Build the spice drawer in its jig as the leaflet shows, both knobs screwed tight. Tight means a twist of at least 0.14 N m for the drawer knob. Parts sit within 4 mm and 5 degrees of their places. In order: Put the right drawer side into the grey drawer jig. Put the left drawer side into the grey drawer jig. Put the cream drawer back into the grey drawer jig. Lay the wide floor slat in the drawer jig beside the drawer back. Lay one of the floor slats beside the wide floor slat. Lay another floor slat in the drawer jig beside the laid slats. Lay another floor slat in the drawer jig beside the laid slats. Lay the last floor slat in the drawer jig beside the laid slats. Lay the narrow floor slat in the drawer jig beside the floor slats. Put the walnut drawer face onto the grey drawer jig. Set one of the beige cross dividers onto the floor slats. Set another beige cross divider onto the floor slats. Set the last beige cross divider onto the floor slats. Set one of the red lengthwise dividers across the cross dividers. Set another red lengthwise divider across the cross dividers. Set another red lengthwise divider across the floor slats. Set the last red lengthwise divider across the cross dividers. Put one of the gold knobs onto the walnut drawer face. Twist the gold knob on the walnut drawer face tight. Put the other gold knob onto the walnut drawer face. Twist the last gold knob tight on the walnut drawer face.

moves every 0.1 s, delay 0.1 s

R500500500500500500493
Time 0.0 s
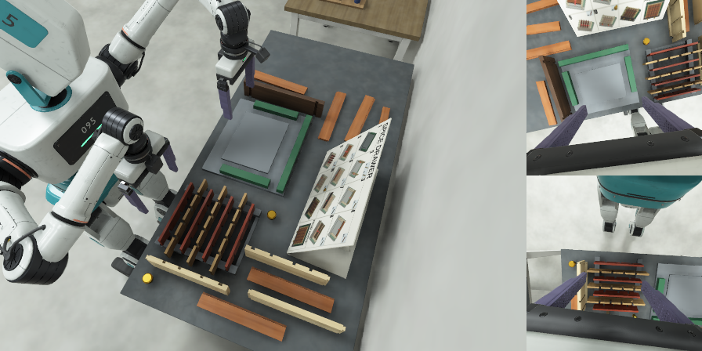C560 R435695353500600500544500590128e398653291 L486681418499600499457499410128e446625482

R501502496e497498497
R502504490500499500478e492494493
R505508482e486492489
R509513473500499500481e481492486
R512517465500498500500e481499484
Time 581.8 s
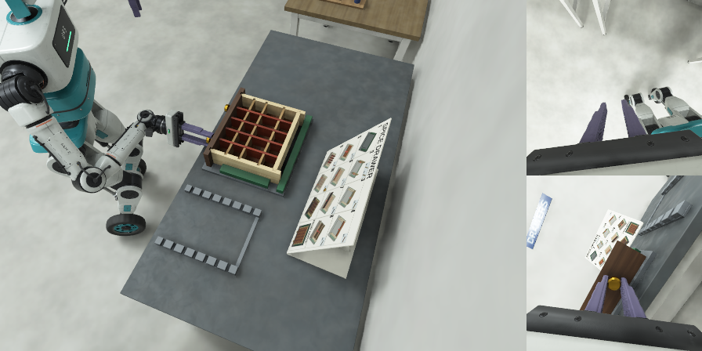C560 R459740424594500466488594468040e360736382 L375706561500600498508498400035e318650609

hold
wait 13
R493500502
R486499505500500500504
R478498508
R472496510500500500514
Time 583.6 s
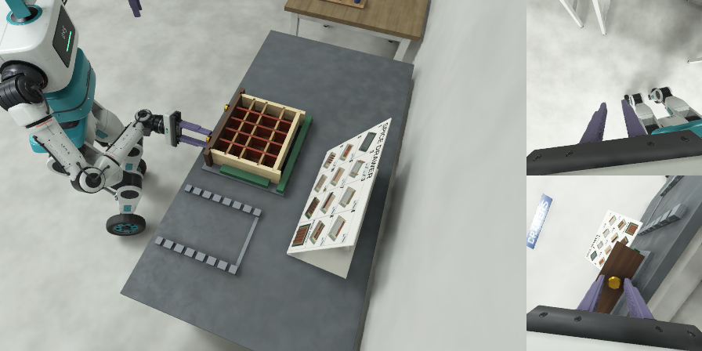C560 R456740425594501466488594468045e359736382 L375706561500600498508498400035e318650609

R470492507
R471485502500500499525
R473483499
R476485499500501500507e495499495
R480487500
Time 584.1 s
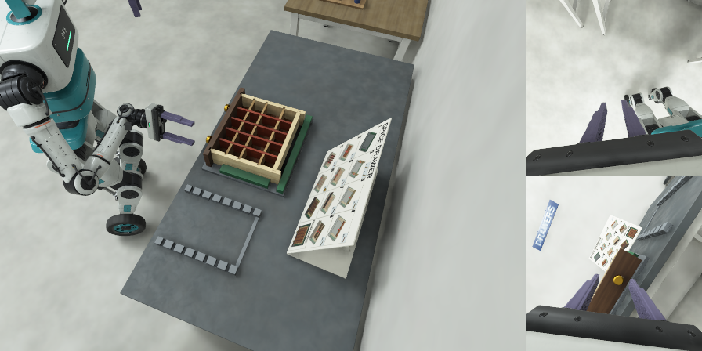C560 R441734428594501466488594468070e353738381 L375706561500600498508498400035e318650609

R484489500499500499503
R489493500500500499500
R492495499
R496497500
hold
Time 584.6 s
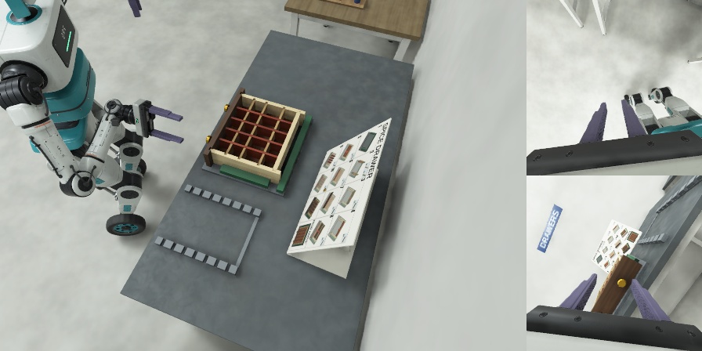C560 R433729428594500466488594468080e351738379 L375706561500600498508498400035e318650609

hold
hold
hold
hold
hold
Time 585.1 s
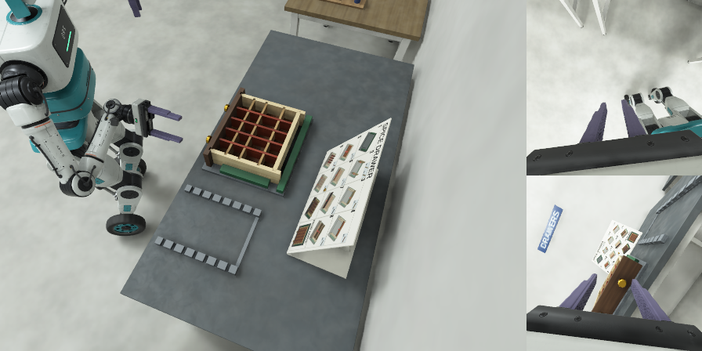C560 R432729428594500466488594468080e351738379 L375706561500600498508498400035e318650609

hold
hold
hold
hold
hold
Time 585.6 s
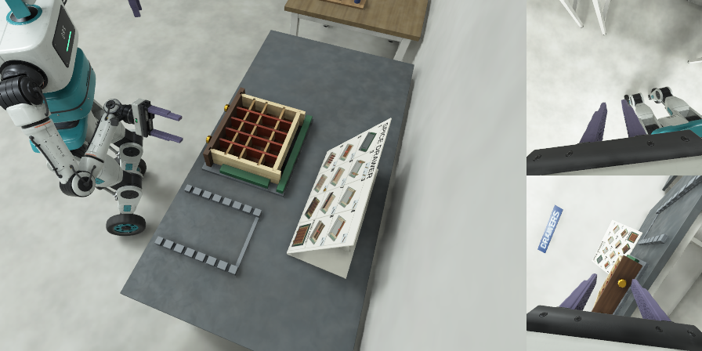C560 R432729428594500466488594468080e351738379 L375706561500600498508498400035e318650609

done
